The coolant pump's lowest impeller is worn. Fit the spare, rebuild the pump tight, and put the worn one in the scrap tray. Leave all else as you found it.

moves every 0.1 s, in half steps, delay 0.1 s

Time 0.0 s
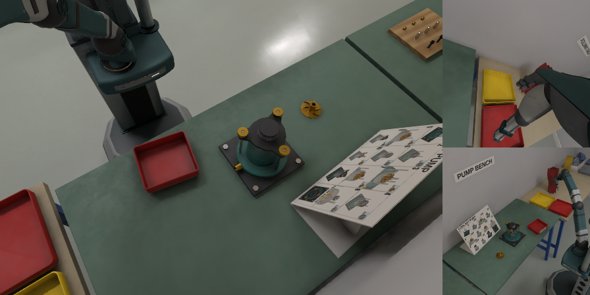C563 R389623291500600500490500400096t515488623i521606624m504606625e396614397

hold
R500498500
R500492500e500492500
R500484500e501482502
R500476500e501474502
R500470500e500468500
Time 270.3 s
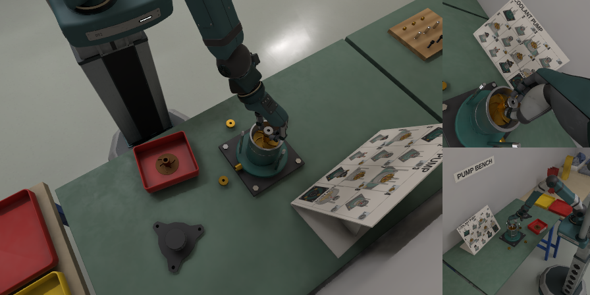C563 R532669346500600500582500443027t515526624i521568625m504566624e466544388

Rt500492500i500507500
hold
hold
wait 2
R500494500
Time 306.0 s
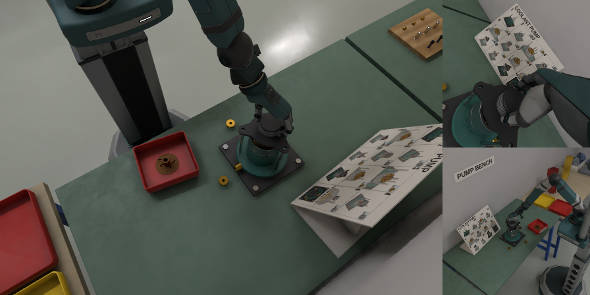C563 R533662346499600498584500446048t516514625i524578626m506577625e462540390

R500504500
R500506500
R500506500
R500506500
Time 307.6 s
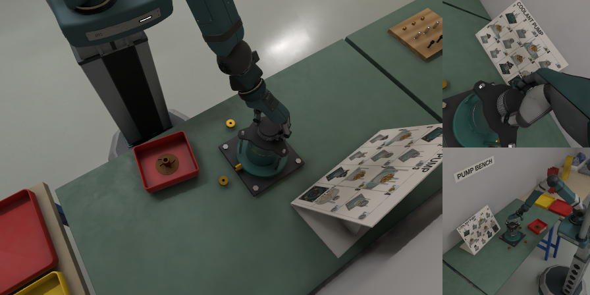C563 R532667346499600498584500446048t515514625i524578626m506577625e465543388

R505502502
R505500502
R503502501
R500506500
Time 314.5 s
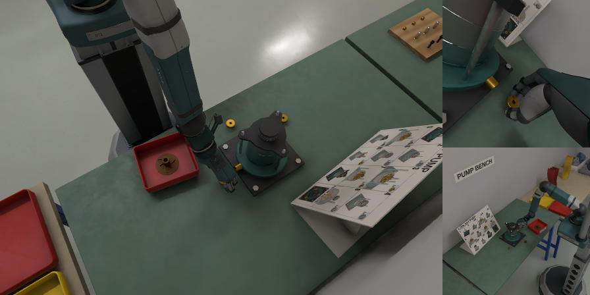C563 R502705324500600500564500424024t516528624i524567625m506567625e464569363

R503424501t500510498m500495498
R506410500t500511497i499495499m500494498
R512402498503498501500t500513497i499494499
R523400500504496505500i499493499m500493498
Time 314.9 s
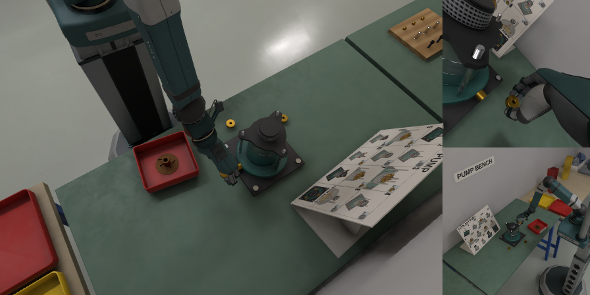C563 R503688324500600500565500424023t515528624i524566625m506566625e460556368

R537404503507494506500t501514497
R543410507507492506500i499493498
R548418509507492506500
R557440510509490507500
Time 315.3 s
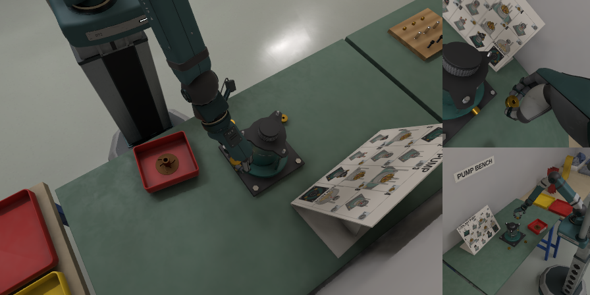C563 R511668325496600504568506427023t515529624i524566625m506566625e456543378

R568464511510490509500
R576480510511488511500
R581482510511488511500
R581484510510488509500
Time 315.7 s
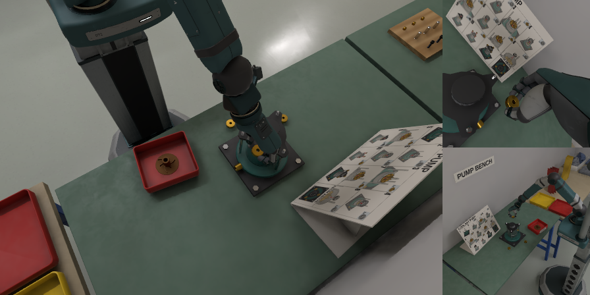C563 R525660327488599511573516434023t515529624i524566625m506566625e459543381

R577488511508490510500
R571504512508490510500
R561518509507492508500
R536526505
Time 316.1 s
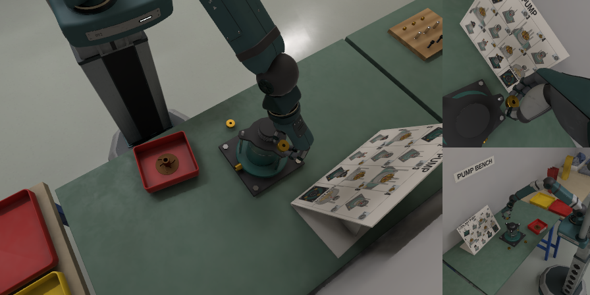C563 R540659330479596516576526441023t515529624i524566625m506566625e468551381

R514526503
R501516502
hold
hold
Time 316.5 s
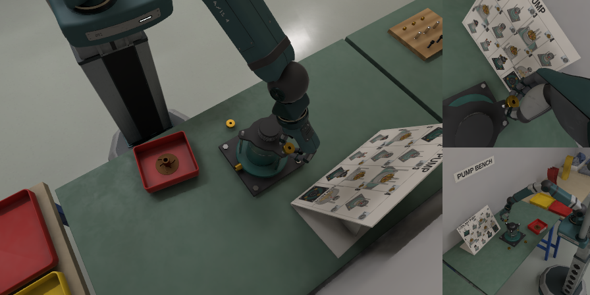C563 R544664330478596517577527442023t515529624i524566625m506566625e472557380

hold
R498506501
R497512503
R497512503
R499510503
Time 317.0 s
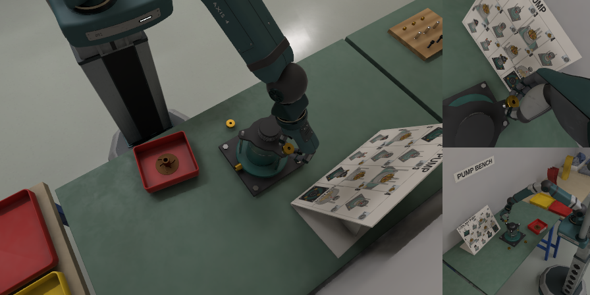C563 R544665330478596517577527442023t515529624i524566625m506566625e472557380

R498508501
R498506501
R496504501
R493504505499498498500
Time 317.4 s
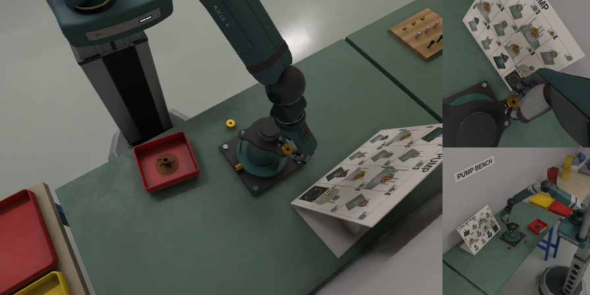C563 R543667331478596517577527442023t515529624i524566625m506566625e472558379

R492504507491498488500
R490502508483500477500
R489500506478500470500
R491504505479500472500
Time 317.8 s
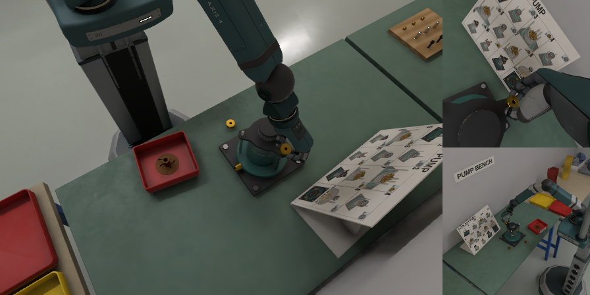C563 R542668332487599510579517441023t515529624i524566625m506566625e470554381

R496506501487500483500
R500506500
hold
Rt502514496
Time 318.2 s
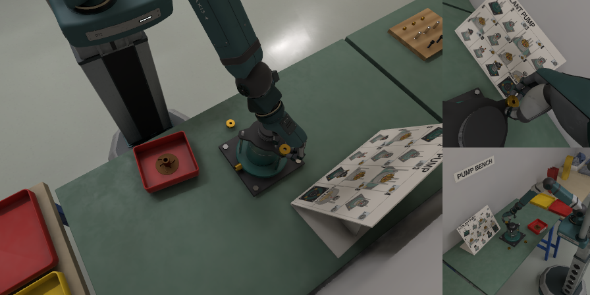C563 R542669332500600500580500440023t515529624i524566625m506566625e469551382

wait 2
Rt501507498i499496499m500496499
Rt499500500i500499500m500499500
Rt500498500i500502500m500502500
R500500500t500496500i500505500m500504500
Rt500491500i500509500m500509500
Rt500491500i500508500m500509500
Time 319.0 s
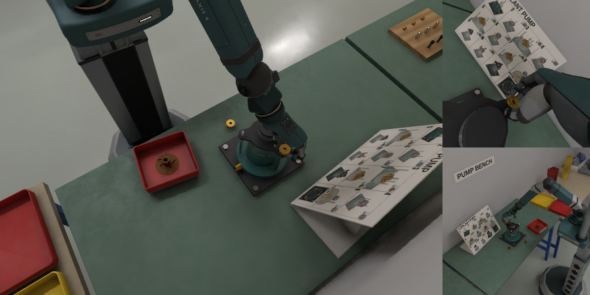C563 R542669332500600500580500440029t515526624i524569625m506569625e469551382

Rt500494500i500504500m500505500
Rm500501500
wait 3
R499498498i499500500
R500488500
